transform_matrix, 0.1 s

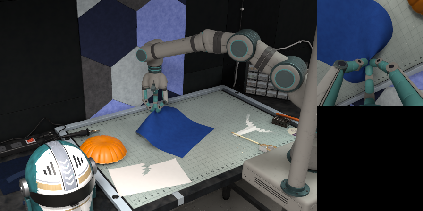R 686 257 106, 0 0 -100, 91 41 0, 5, tips 0 -18 177, 8 3 179, -9 3 179. Camera -660 1103 867, 76 -49 -43, -54 -84 1
matrix: -0.411 0.912 0.004 0.686 0.912 0.411 0.001 0.257 0.000 0.004 -1.000 0.106; gripper: 0.005; thumb: 0.000 -0.018 0.177; index: 0.008 0.003 0.179; middle: -0.009 0.003 0.179

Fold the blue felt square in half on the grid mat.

matrix: -0.411 0.912 0.002 0.663 0.912 0.411 0.001 0.247 0.000 0.002 -1.000 0.140; gripper: 0.017; thumb: 0.000 0.004 0.165; index: -0.023 -0.013 0.153; middle: 0.022 -0.013 0.153
